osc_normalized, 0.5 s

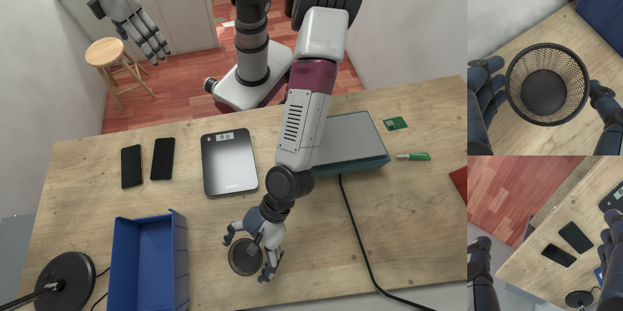R 531 7 277, 0 0 -100, 0 100 0, 126, tips 0 -75 145, 23 74 147, 0 74 147, -23 74 147. L 780 526 76, 69 3 -72, 4 -100 0, 94, tips 0 58 145, 23 -54 147, 0 -54 147, -23 -54 147. Camera 754 537 649, -26 -32 -91, -61 79 -10

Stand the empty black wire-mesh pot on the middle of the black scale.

[0.000, 0.000, 0.000, 0.000, 0.000, 0.000, -1.00, 0.000, 0.000, 0.000, 0.000, 0.000, 0.000, 0.000, 0.000, 0.000, 0.000, 0.000, 0.000, 0.000, 0.002, -0.045, 0.000, 0.000, 0.000, -0.26, 0.000, -0.036, 0.000, 0.000, 0.043, 0.000, 0.000, 0.043, 0.000, 0.000, 0.043, 0.000]
